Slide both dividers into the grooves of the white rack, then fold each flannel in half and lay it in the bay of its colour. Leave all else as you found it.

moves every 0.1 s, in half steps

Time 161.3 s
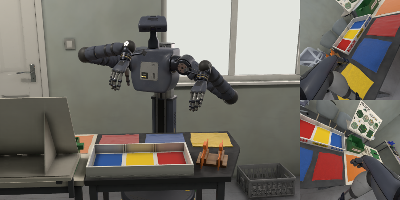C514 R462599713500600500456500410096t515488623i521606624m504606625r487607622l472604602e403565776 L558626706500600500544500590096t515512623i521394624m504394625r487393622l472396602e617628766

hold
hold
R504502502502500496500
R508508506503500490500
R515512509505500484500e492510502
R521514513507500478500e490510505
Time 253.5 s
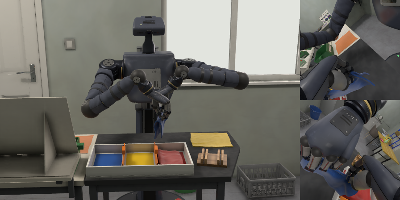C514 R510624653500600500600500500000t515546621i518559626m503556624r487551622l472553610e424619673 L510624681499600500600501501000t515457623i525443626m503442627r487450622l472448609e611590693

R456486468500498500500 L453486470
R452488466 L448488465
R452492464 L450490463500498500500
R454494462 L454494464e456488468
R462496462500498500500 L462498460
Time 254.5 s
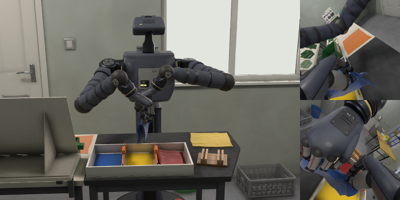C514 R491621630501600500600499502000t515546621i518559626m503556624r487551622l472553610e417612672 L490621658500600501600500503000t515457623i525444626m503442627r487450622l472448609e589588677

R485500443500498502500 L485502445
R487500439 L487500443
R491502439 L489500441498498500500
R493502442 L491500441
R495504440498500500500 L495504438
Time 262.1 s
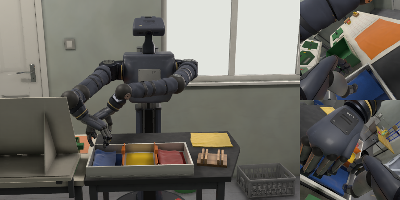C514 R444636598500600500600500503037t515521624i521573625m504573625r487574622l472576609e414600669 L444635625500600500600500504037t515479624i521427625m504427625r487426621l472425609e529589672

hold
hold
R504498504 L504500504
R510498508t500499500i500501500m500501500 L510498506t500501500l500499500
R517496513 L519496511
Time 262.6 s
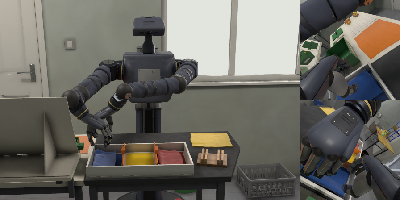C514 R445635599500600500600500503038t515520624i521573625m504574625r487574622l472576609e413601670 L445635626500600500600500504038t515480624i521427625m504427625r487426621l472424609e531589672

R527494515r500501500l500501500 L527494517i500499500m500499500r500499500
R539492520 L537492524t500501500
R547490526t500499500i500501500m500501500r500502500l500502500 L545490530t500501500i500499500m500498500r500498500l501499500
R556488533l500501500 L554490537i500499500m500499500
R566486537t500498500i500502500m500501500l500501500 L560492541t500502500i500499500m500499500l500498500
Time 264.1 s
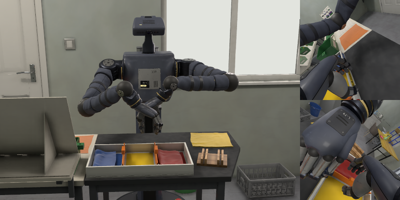C514 R499633631500600501600500501046t515516624i521577625m504578626r487578622l472580609e420617673 L498633659500600499600500502047t515484624i521422625m504422625r487422621l472420610e596589681

R582504546 L582506546502502500500i500499500e575504554
R580506544t500498500m500501500l500502500 L580504546t500502500i500498500m500499500l500498500
R578504542500502498500 L578502542500502498500i500499500m500499500
R576508544t500498500i500501500m500502500r500501500 L578504542500502498500i500499500m500498500r500499500
R576510544m500501500 L580504542502502500500i500499500m500499500
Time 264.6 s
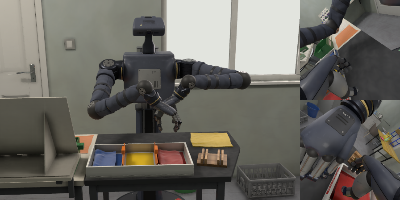C514 R520635642500600501600500500050t515514624i521579625m504580626r487580622l472582609e432620672 L520635671500600500600500500050t515486624i521421625m504420625r487420621l472418610e615590698

R578510542500502500500i500502500m500501500l500501500 L580506544502504500500t500501500m500499500r500498500l500499500
R580512540 L580510542i500499500
R580514540498502500500t500499500m500501500r500501500 L580514540t500502500i500499500m500499500e550490589
R580518540 L582518538500502498500i500499500
R580520540500502498500t500498500m500501500r500502500l501501500e552492503 L580522538i500499500m500499500r500499500l501499500
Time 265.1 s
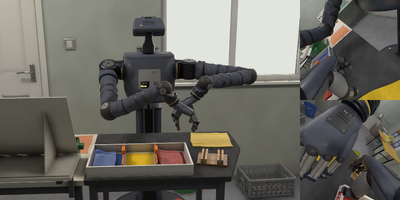C514 R542639653500600500600500498052t515513624i521581625m504581626r487581622l472583609e448622673 L542638682500600500600500498053t514487624i521420625m504419625r487419621l472417610e630589721

R580522542500502498500t500499500m500501500e540470492 L580526538502502500500i500499500m500499500
R578524542500504500500t500499500i500501500m500501500l500501500e537456486 L580528538502502500500i500499500m500499500l500499500
R572526538l500501500e539458488 L576530538i500499500m500499500
R566526533t500499500m500501500e538462494 L568530535500502498500t501501500i500499500m500499500r500499500l500499500
R557528529500502498500e536464496 L561528531500504498500
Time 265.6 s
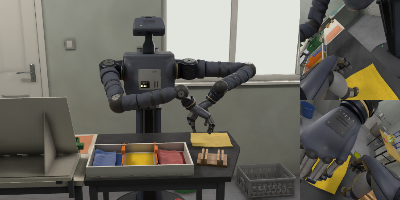C514 R562646664500600501600501496054t515512624i521581625m504582626r487582622l472585609e459612671 L562646692500600500600500496055t515488624i521418625m504418625r487418621l472415610e635586746

R549526524e534464498 L553526527
R541528522e530472500 L545526524
R535528522e528478501 L537526520
R527526517e524484503 L531526518
R523522513498502500500e520492507 L527524515502502500500
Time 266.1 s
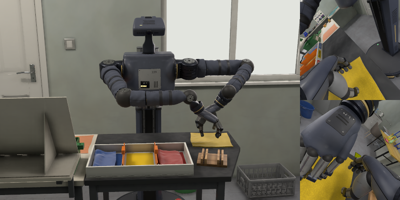C514 R572653669500600500600500495055t515512624i521582625m504582626r487582622l473585609e468605671 L573653698500600500600500495055t515488624i521418625m504418625r487417621l472415610e635583757

R517518511 L521520513
R514516509 L515516511500500500500
R510512506 L510510506
R506508504 L508506502
R502502502
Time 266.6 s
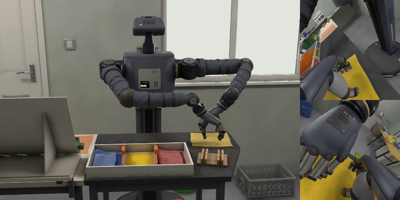C514 R575656671500600500600500494055t515512624i521582625m504582626r487582622l473585609e471606673 L577657700500600500600500495055t515488624i521418625m504418625r487417621l472415610e635582760

hold
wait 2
R500504500 L498506502
R500510500 L498512502
R500516502 L500516500
R502518502 L500516498
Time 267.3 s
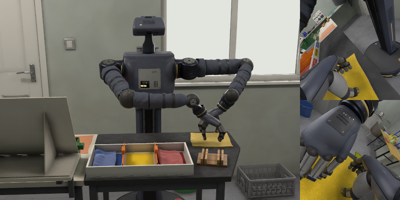C514 R575658671500600500600500494055t515512624i521582625m504582626r487582622l473585609e472607673 L577659700500600501600500495055t515488624i521418625m504418625r487417621l472415610e635582759

R502518500 L500516498
R502516500500500498500 L500514498500502500500
R500512500 L500510498
R500510500 L498508498
R500506500 L498506500
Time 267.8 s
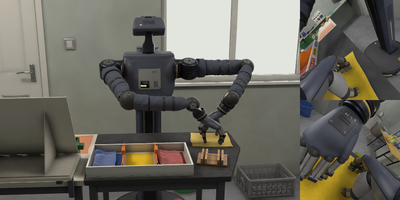C514 R576662671501600500600499494055t515512624i522582625m504582625r487582622l473585609e472609674 L577662699500600501600500494055t516489624i521418625m504418625r487417621l473415610e635583757

R500504500i499501500 L500506500t499500500
Li500499500
Lm500499500
Rm500501500
Rt500501500m500500499r500497500l500497500 Li500499500r500503500l500503500
Rt501508500i500496500m500498500r500494500l500494500 Lt500492500i500504500m500502500r500507500l500507500
Rt501515499i500493500m500496500l500494500 Lt500484499i500508500m500504500
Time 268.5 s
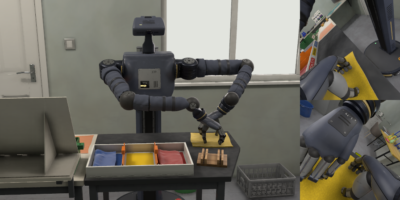C514 R576662671501600500600499495053t515513624i521581625m504582625r487578622l473580609e472610674 L577662699500600500600500494054t516488624i521419625m504419625r487422621l473420610e635583757

Rt501520497i500490499m500494499 Lt501478497i500511499m500505500
Rt501522496i500488499m500492499r500497500l500497500 Lt501476495i500513498m500507499r500502500l500502500
Rt501517496i500489498m500491499r500495500l500495500 Lt501478495i500514498m500509499r500505500l500505500
Rt500506499i500493499r500493500l500494500 Lt500492499i500509499r500507500l500507500
Rt500498501i500497500m500495500r500493500l500493500 Lt500502501i500505500m500506500r500507500l500507500
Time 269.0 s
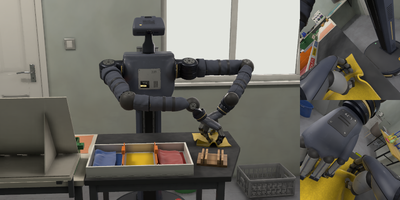C514 R576662671501600500600499495019t516536621i521568624m504572624r487571622l472573609e472610674 L576662699500600501600500494017t516462621i521433624m504427624r487429621l472427610e635583757

Rt499495502r500495500l500495500 Lt500506502m500504500r500505500l500505500
Rt499493502i500501501m500499501r500499500l500499500 Lt499508502i500499500m500502500r500501500l500501500
Rt499489502i500504501m500502501r500504500l500504500 Lt499511503i500495501m500499501r500496500l500496500
Rt499487502i500507501m500503501r500507500l500507500 Lt499514502i500493501m500497501r500493500l500493500
Rt500488502i500507501m500504501l500506500 Lt500513502i500493501m500496501r500494500l500493500
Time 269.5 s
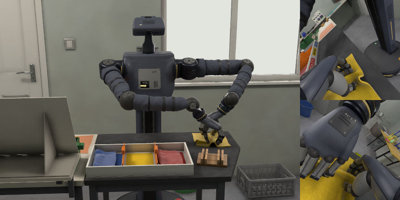C514 R576662671501600500600499494032t515524624i521571625m504572625r487573622l472575609e472610674 L577662699500600500600500494031t515475624i521430625m504428625r487427621l472425610e635583757

Rt500490502i500507501 Lt500511501i500492501
Rt500492501i500506501m500504501 Lt500509501i500493501m500496501
Rm500504500 Lt500508501i500493501
Rt500494500i501504500 Lt500507501i500493501m500496501
Ri501504500 Lt500506500m500496501
Rt500500501i500499500m500498500r500498500l500498500 Lt500502500i500498500m500498501r500503500l500503500
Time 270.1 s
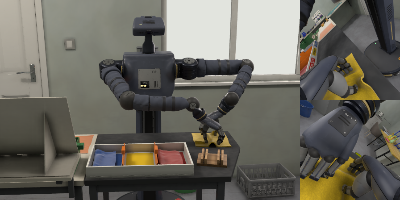C514 R576662671501600500600499494042t515518624i521575625m504576625r487575622l472577609e472610674 L577662699500600500600500494041t515482625i521426625m504426625r487425621l472422610e635583757

R500504500t501509499i500495499m500498500r500495500l500495500 Lt500493499i500503500m500501500r500506500l500507500
Rt501519496i500489498m500496499l500495500 Lt501485498i500507499m500503500
Rt502529492i500484497m500493499r500496500l500496500 Lt502477495i500511498m500505499
Rt503528491i499486497m500492498r500497500l500497500 Lt502474493i500514497m500507498r500502500l500502500
Rt502517495i499490498m500492499r500496500l500496500 Lt502480494i500514497m500508498r500503500l500503500
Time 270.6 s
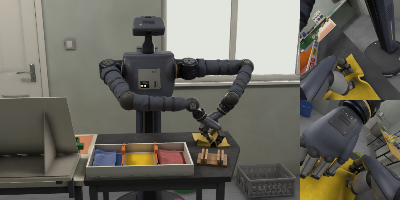C514 R576663671501600500600499494008t517543619i521562623m504570624r487569622l472571609e472610674 L576662699500600501600500494015t516462621i521434624m504429624r487431621l472429610e635583757

Rt500505499m500494499r500495500l500495500 Lt501490497m500508499r500504500l500504500
Rt500501501i500495500m500496500r500495500l500495500 Lt500497500r500505500l500505500
Rm500497500r500495500l500495500 Lt500497499i499507498m500505500r500505500l500505500
Rm500497500l500496500 Li499507499r500504500l501504500
Rt500504499i500493498m500496500r500497500l500496500 Lt500494498i499508498m500504499r500503500l501503500
